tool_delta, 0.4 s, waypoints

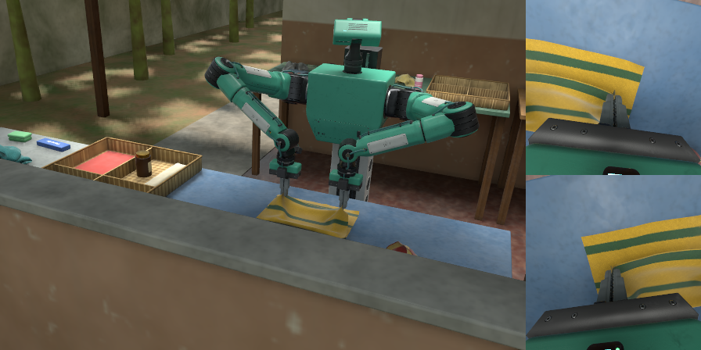R 102 847 1716, 0 100 0, 92 0 -39, 3. L 312 846 1624, 0 100 0, 92 0 -40, 3. Base. Camera 903, 1 41 91, 100 -2 0

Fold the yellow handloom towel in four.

R515498510500500501501 L514499511500500500501 B500500500
